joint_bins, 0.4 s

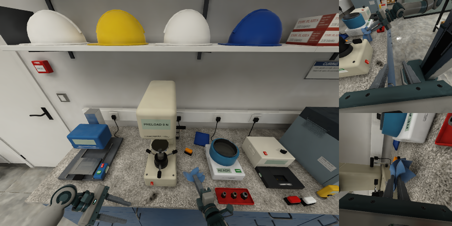R joints -24 12 -18 123 -18 -26 112, 482 -139 959, 93 20 -31, -30 -7 -95, 11. L joints -19 34 6 128 83 -88 -67, 307 210 988, 0 -77 -64, -100 0 0, 50. Torso joints 915. Camera 140 4 1659, 83 2 -56, 3 -100 0

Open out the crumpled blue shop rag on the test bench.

112 117 131 121 118 148 125 18 128 128 128 128 128 128 128 100 128
